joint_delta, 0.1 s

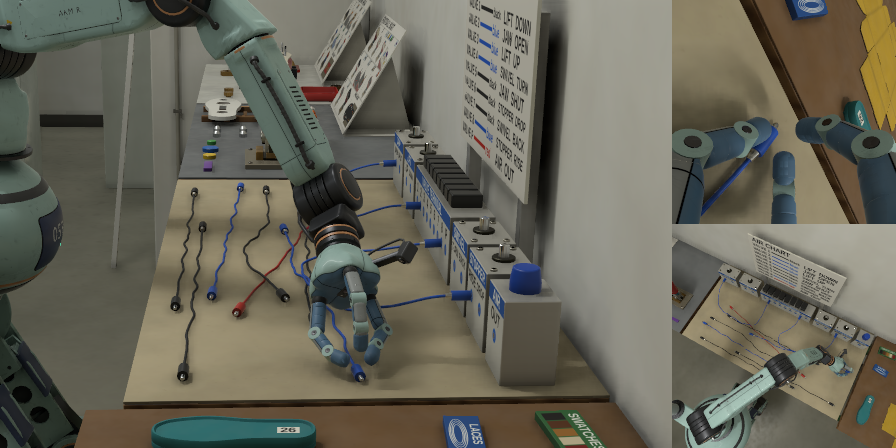R joints 28 63 77 84 -40 19, 519 -487 815, 11 -82 -56, -82 -39 42, 23, tips 0 -20 147, 17 9 146, -17 10 147. Torso joints 280. Base. Camera 401 -1763 1344, 7 96 -28, 100 -6 2

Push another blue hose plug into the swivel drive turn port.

R499507497495499507501t500500500i500500500m500500500 B500500500
